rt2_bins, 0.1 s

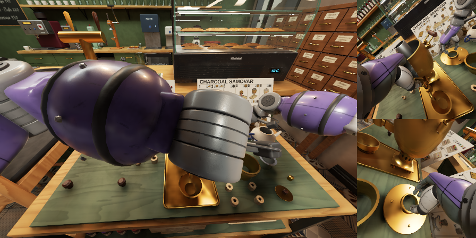R 554 -297 70, 0 0 -100, 46 89 0, 31, tips 15 23 124, 23 69 126, 6 70 125, -10 40 66. L 401 -79 215, 12 0 -99, -99 9 -12, 0, tips 15 -38 124, 17 -54 126, 7 -45 63, -10 -43 56. Base. Head -8 37. Camera 196 -12 479, 79 -11 -60, -14 -99 0

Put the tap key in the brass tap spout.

0 128 128 128 128 128 128 173 128 128 128 128 128 128 128 128 128 128 128 128 128 128 128 128 128 128 254 128 128 128 128 128 128 128 128 128 128 128 128 128 128 128 128 128
